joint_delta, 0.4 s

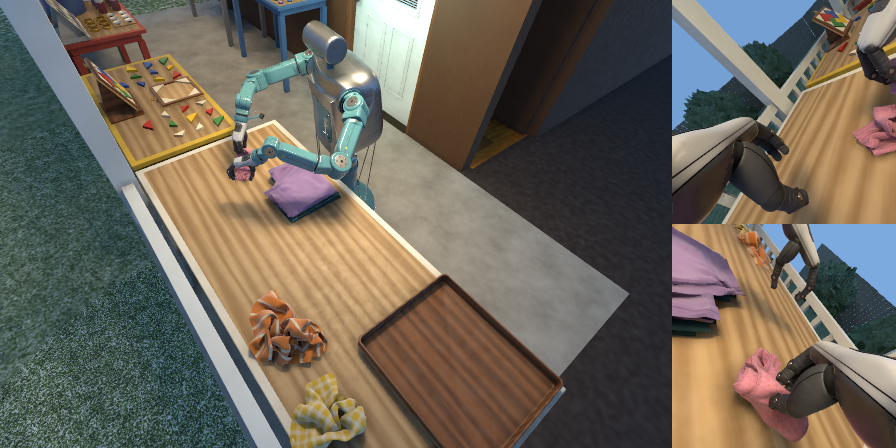R joints 88 14 -74 83 61 -66 23, 589 39 884, -1 0 -100, 71 71 -1, 4, tips 15 36 125, 23 54 125, 4 55 126. L joints 72 49 -45 92 63 -62 8, 654 269 932, 19 -8 -98, -90 39 -20, 54, tips 15 -12 125, 21 -81 125, 4 -81 125. Torso joints 210. Base. Camera 820 1421 1970, -31 -56 -77, -90 44 4

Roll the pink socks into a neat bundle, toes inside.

R509450503413536513417496t502526490i497485493m501491496 L500500500500500500500501t500500500i500500500m500500500 B500500500
